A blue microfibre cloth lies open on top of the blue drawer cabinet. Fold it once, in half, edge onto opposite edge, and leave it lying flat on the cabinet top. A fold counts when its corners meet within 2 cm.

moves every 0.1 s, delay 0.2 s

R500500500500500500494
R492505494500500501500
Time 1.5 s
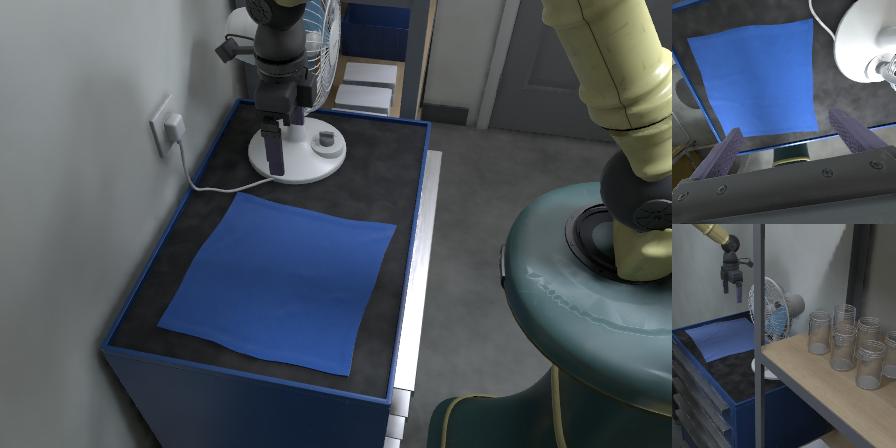C548 R482634412500600500520500598110e541531385

R480512484501501503482
R470519476501501505500
R463523472502501507485
R461525471502502509500
R461526470502502509486
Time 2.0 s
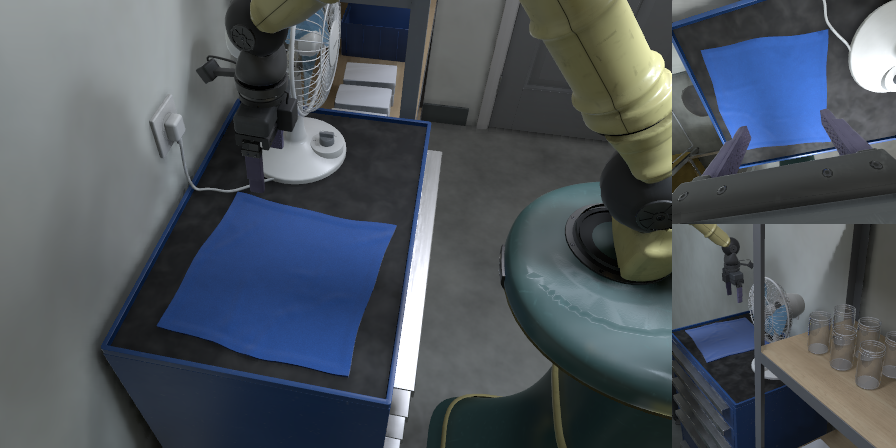C548 R470642403494600502522499598076e533536381

R461527470502502510500
R461528470502502510486
R462529471502502510500
R463530471502502510487
R464532473502501509500
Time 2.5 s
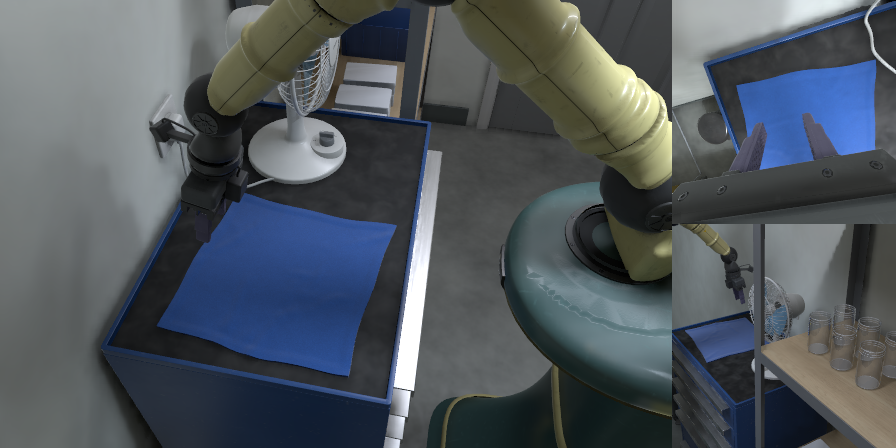C548 R448657387477597507525500597048e520548371

R466534475502501509500
R473536480502502508500
R482536486
R491525493
R497511498
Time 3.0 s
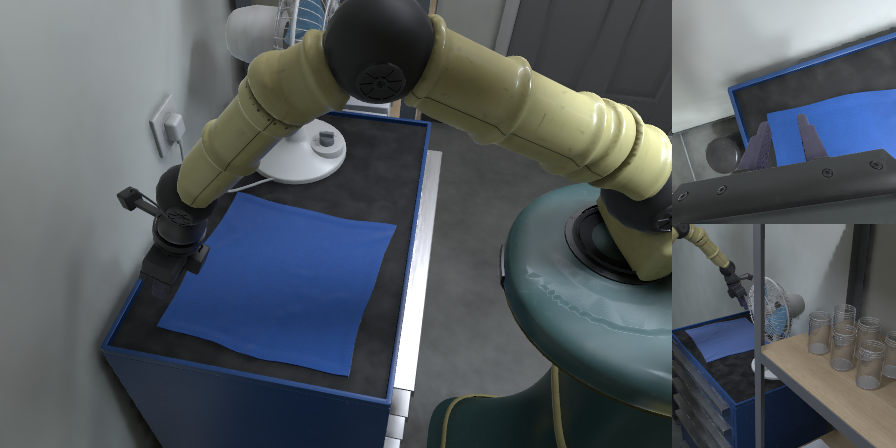C548 R432676375465593511528500596035e508566360

hold
hold
R500501500
R501508500
R501517499
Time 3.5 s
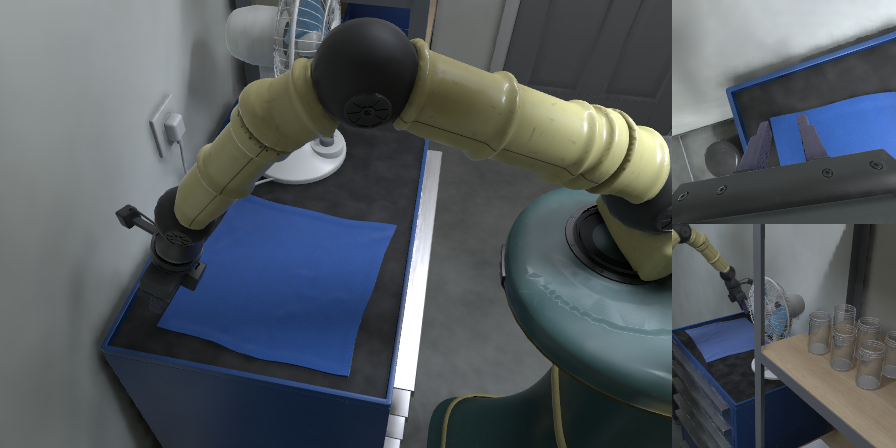C548 R432680374464593511528500596035e507569359

R501521498
R501521499
R501517499
R501513500
R501507500
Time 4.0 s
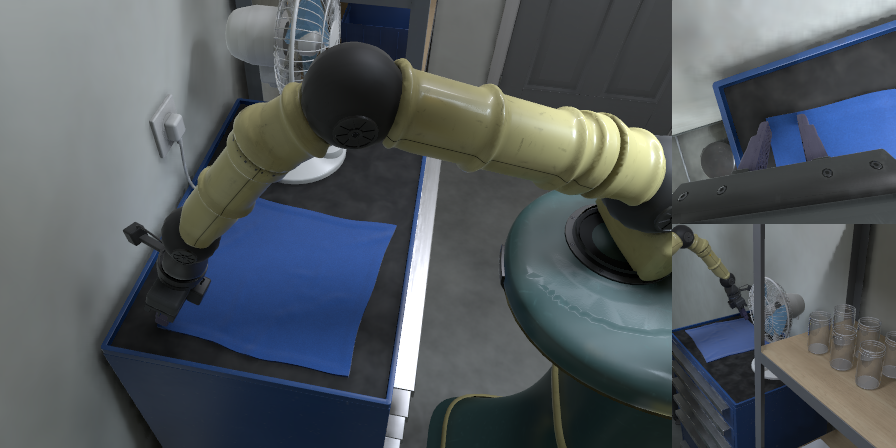C548 R432690374464593511528500596035e504576359

R501503500500500500497
hold
R500502500
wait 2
R501502501500499500490
R501502503500499500490
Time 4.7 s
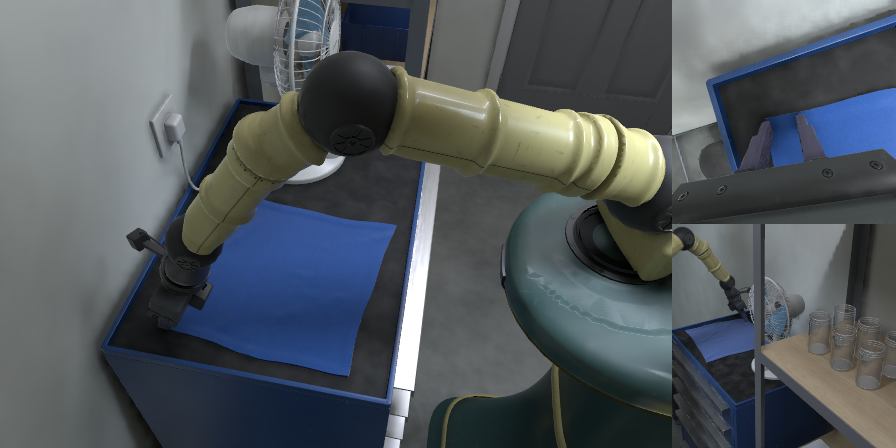C548 R432691374464593511528500596032e503577359

R501502504500500500493
R502502505500500500490
R502502504500500499493
R502502505500500499494
R501502505
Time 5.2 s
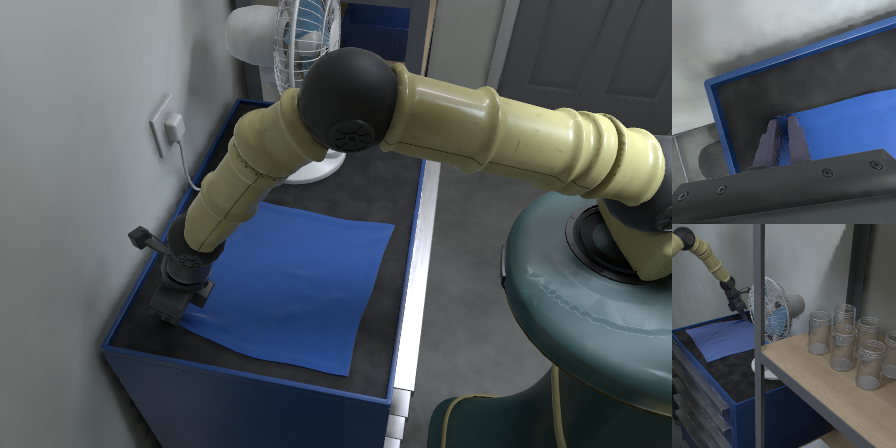C548 R432691375463592510527500596009e503576361

R501502505
hold
R501501501
R502491500
R504479499
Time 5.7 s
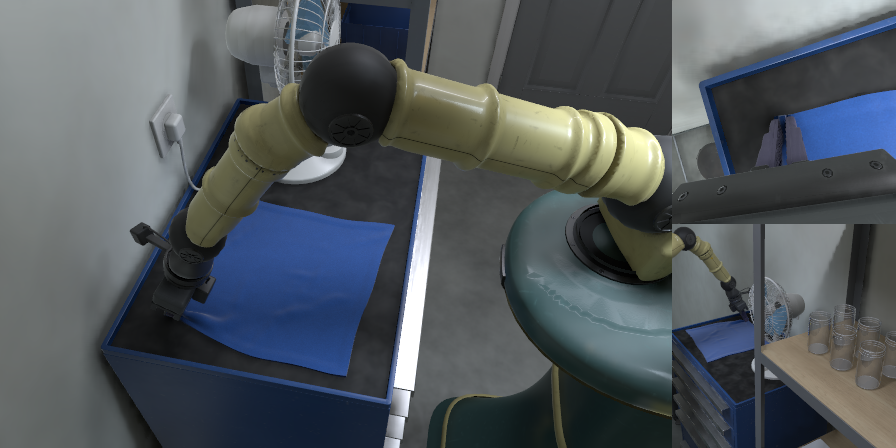C548 R433691376464593510527500596007e503576362

R507467498
R512462496
R519460494
R526461492
R532464490
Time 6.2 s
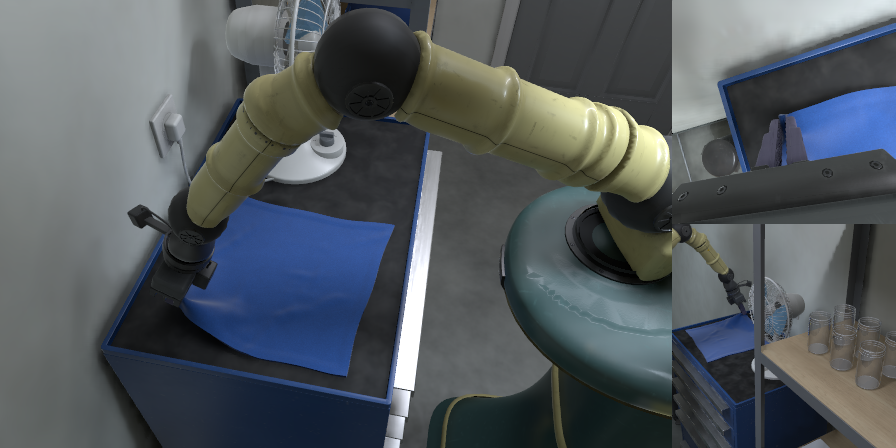C548 R437677375464593510527500596007e511561360

R536470489
R540478488
R542484487
R540491487
R535497489
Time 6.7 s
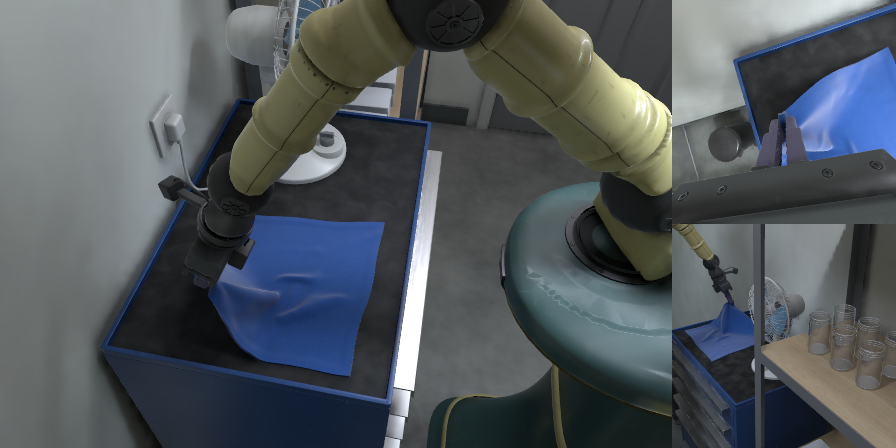C548 R456660369464593510527500596007e526542355

R521500494
hold
hold
hold
hold
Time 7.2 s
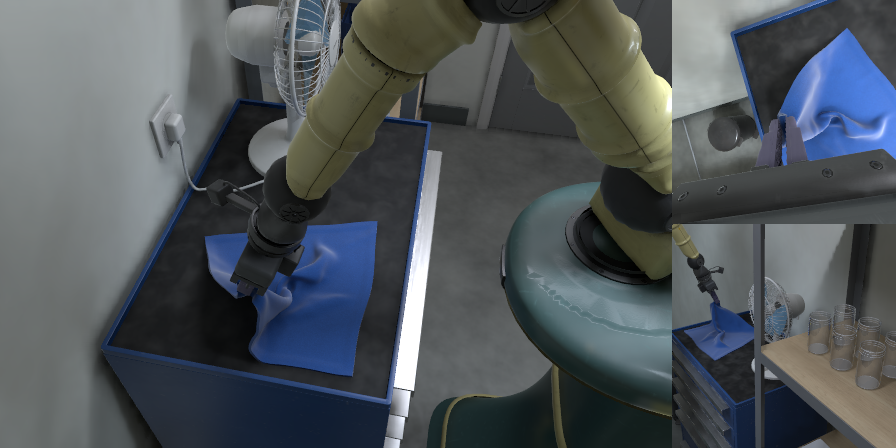C548 R468659365464593510527500596007e531538352

hold
hold
R511509493
R522519485
R528524482
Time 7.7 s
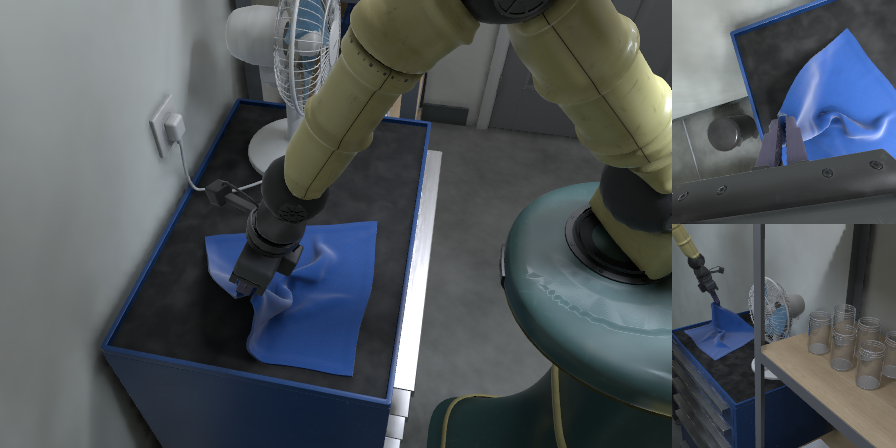C548 R468659365464593510527500596007e531538352

R530527483
R531530486
R532532489
R529531492
R525529494
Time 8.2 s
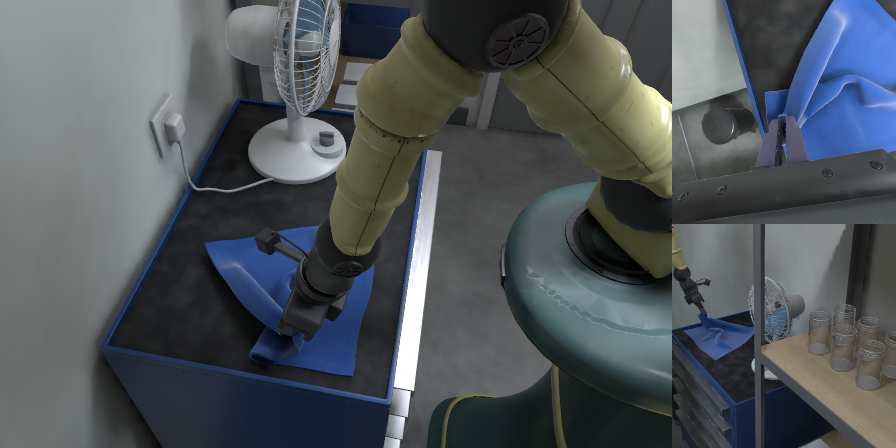C548 R486676356464593510527500596007e526546342

R519524496
R514518496500500500515
R508508498
R503498499500500500523
R501493500
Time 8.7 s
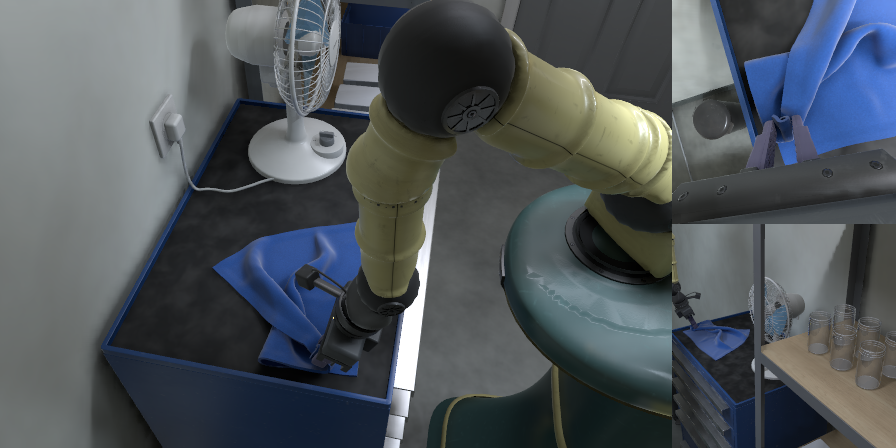C548 R495687353464593511527500596022e520555338

R500493500
R500495500
hold
hold
hold
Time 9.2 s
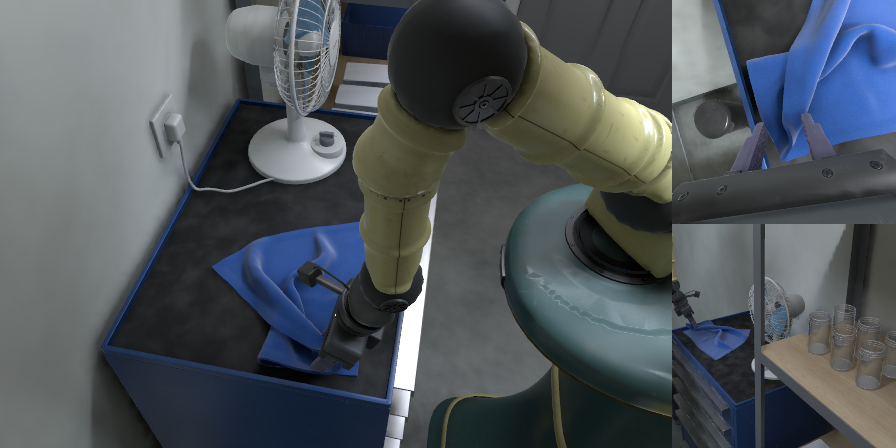C548 R495684353464593511527500596045e522552339

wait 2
R496486504
R491472509500498500500
R485470514499492500500
R480477518500486500497
R476483522500483500500
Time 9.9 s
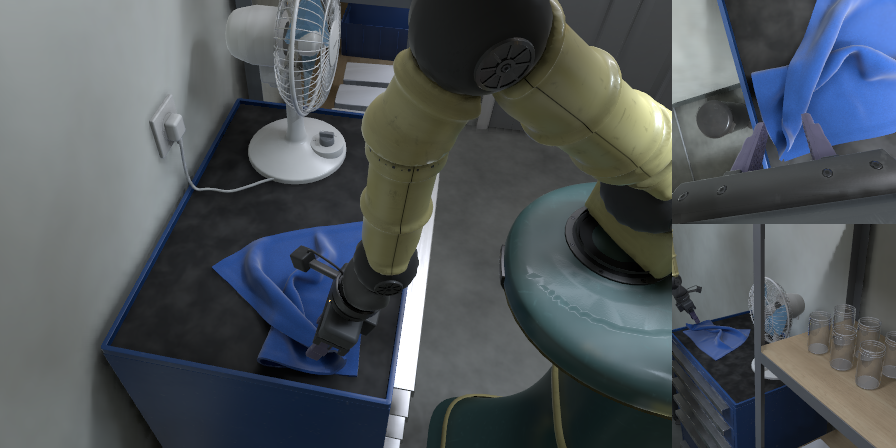C548 R492675357463593508522500598045e527544346

R474487523500483500497
R474490525500483500500
R474493525500483500500
R474496525500483500500
R474498525499483500497
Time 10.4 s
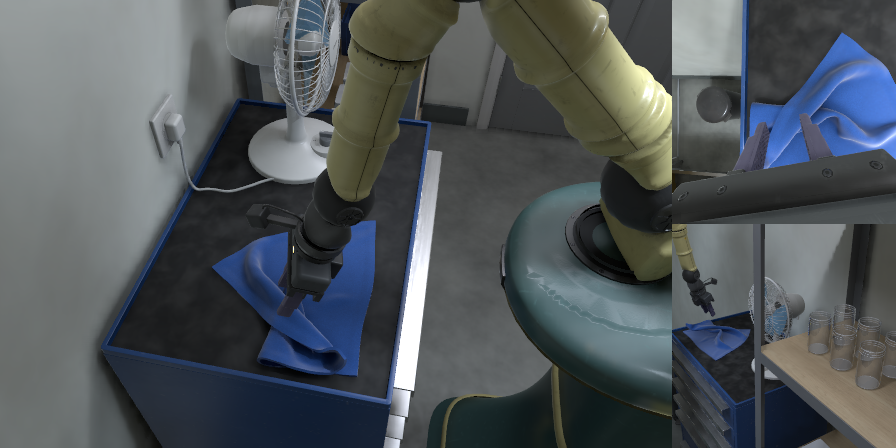C548 R478669369463593497490500599041e527541371

R474500525499483500500
R473501526500483501500
R474503525500483501500
R474506525499483500497
R475509525499484500500
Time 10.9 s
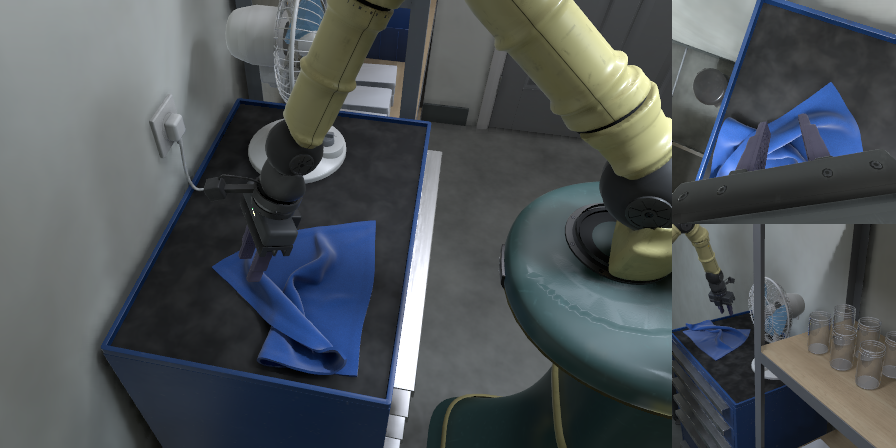C548 R463669383466593485458499591038e527551403

R476512524500484501500
R480517519500484501500
R485520515500485500500
R492514509500491500500
hold
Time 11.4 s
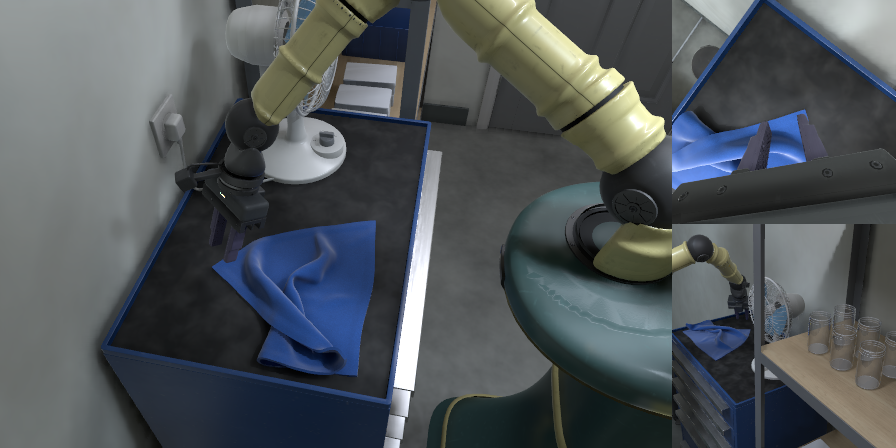C548 R452677395473593475432500574035e526573426

hold
hold
R501510500
R501520500
R501524500500499500500
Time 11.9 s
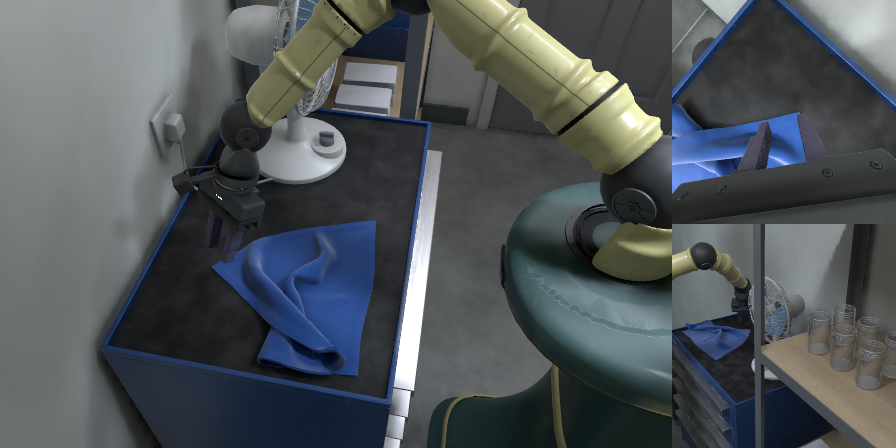C548 R451680396473593474431500572035e526576427

R501523500
R501519500
R501514500
R500507500
R500502500500500500497
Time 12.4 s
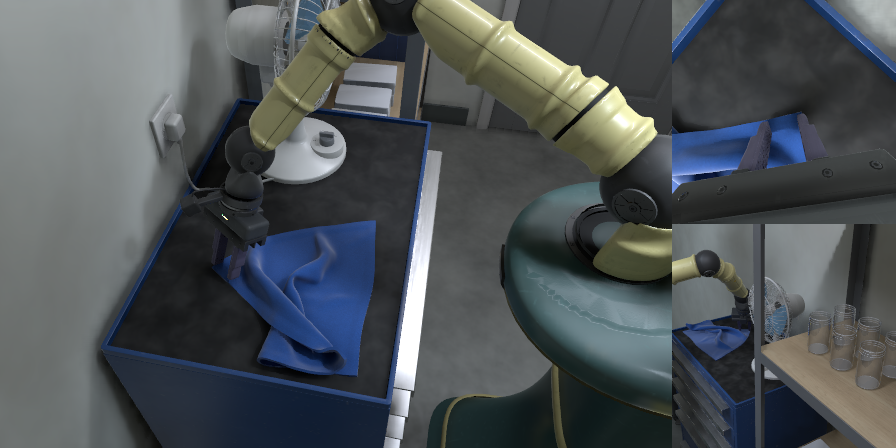C548 R452691396473593474430500571035e522583427

hold
hold
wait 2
R502502499500500500490
R503502498500500500490
R503502498500500500492
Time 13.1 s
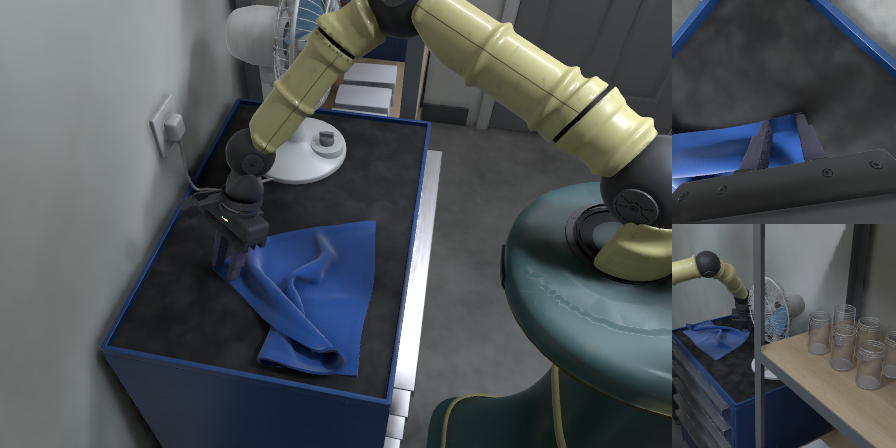C548 R452691396473593474430500571023e523583427

R503502497500500500490
R503502497500500499494
R503502497500500499494
R503502497
R504502497
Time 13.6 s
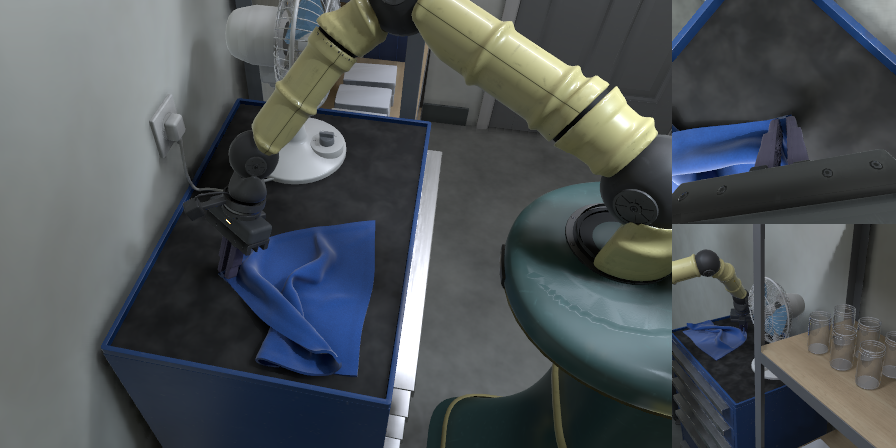C548 R453691394473593474430500571007e522582427

hold
R502500499
R502491500502498501500
R504480500503495502500
R508469501504493504500
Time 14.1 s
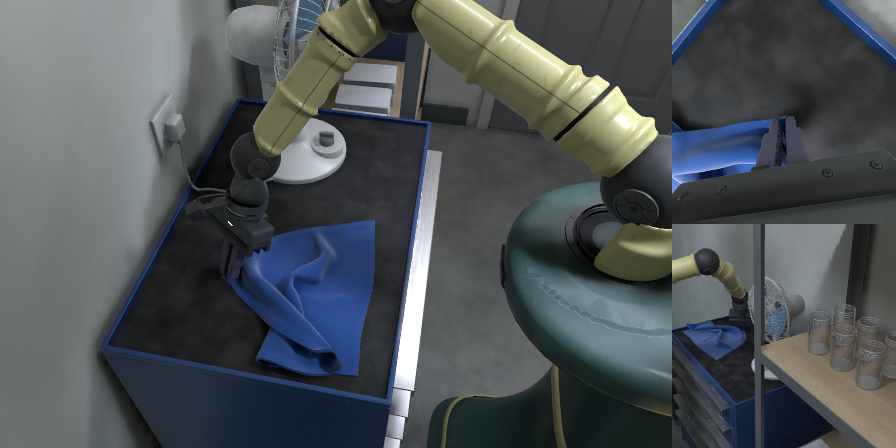C548 R454691394473593474430500571007e523580426

R513463504505492504500
R520462506505491504500
R526464507506491504500
R531469509506491504500
R535474511506490504500
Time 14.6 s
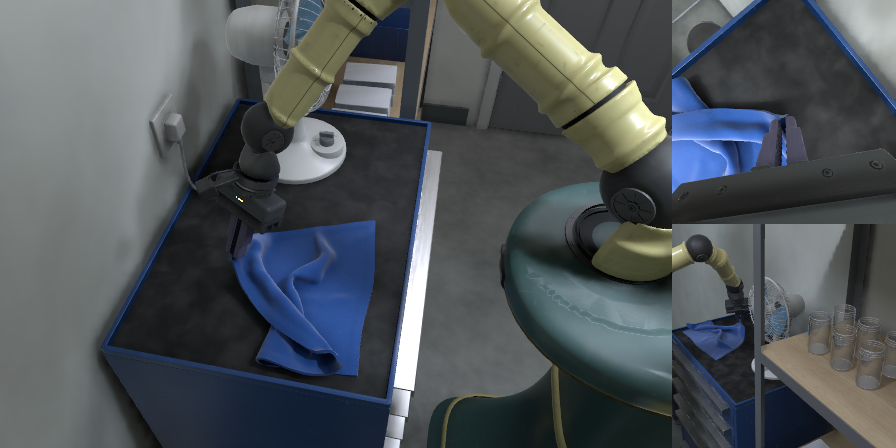C548 R461673395470593478421488560007e534561425

R538481513506490504500
R541486513506491503500
R542493513506491503500
R543500514506491503500
R542507515505490502500
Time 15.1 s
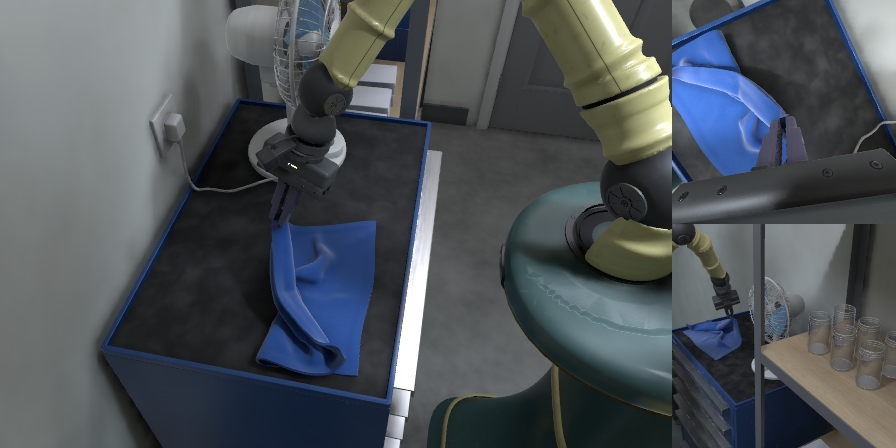C548 R482662402466593483413476543007e550545424

R541513515504490501500
R538521515504490501500
R534525514504490501500
R529526514503492501500
R524527515502495501500
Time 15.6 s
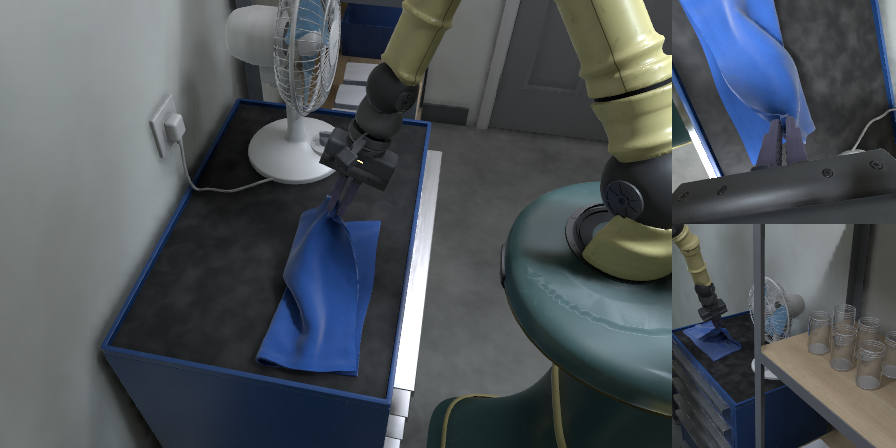C548 R502667409465593485408470525007e554541422

R519524514
R513518511
R507510506501500499500
hold
R500500500
